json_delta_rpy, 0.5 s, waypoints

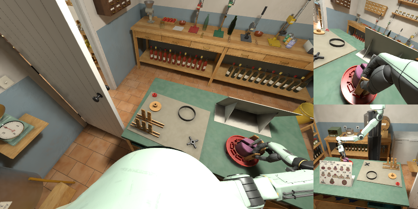R 306 -573 160, 5 27 -96, 99 -12 2, 8, tips 19 43 149, 30 69 151, 8 70 150, -13 52 67. Base. Camera 104 2 895, 59 2 -80, 3 -100 0

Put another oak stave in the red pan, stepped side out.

{"arm": {"position": {"x": 0.0, "y": 0.0, "z": 2.0}, "rotation": {"roll": 0.2, "pitch": 0.9, "yaw": 0.1}, "grip": 0.16, "thumb": {"thumb_x": -0.1, "thumb_y": -5.9, "thumb_z": 0.0}, "index": {"index_x": 0.0, "index_y": 5.6, "index_z": -0.1}, "middle": {"middle_x": 0.0, "middle_y": 4.6, "middle_z": -0.1}, "ring": {"ring_x": 0.1, "ring_y": -3.1, "ring_z": 10.9}}, "base": {"forward": 0.6, "left": 0.0, "turn_left": 0.0}}
